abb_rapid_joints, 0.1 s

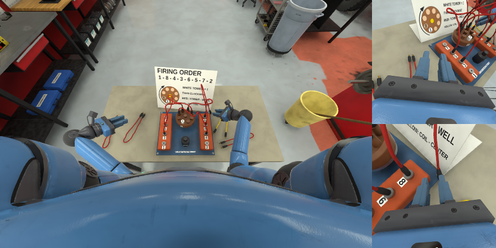R joints 18 5 91 45 -75 107, 566 -211 83, 52 55 -66, 77 -64 8, 23. L joints 53 -1 115 68 -105 110, 432 350 223, 66 -61 -44, -68 -73 0, 23. Torso joints 806. Base. Head 0 63. Camera 94 0 832, 45 0 -89, 0 -100 0
T_ROB_R: MoveAbsJ [17.6,4.9,91.4,44.6,-75.2,106.6], vmax, fine, tool0;
T_ROB_R: g_MoveTo 22.8;
T_ROB_L: MoveAbsJ [52.8,-0.6,114.7,67.6,-105.1,109.5], vmax, fine, tool0;
T_ROB_L: g_MoveTo 22.8;
Set_torso [806.0];
Set_base [0.0,0.0,0.0];
Set_head [0.0,63.0];

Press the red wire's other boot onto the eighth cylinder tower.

T_ROB_R: MoveAbsJ [13.6,4.7,92.8,34.0,-71.7,113.7], vmax, fine, tool0;
T_ROB_L: MoveAbsJ [52.8,-0.5,114.6,67.6,-105.1,109.5], vmax, fine, tool0;
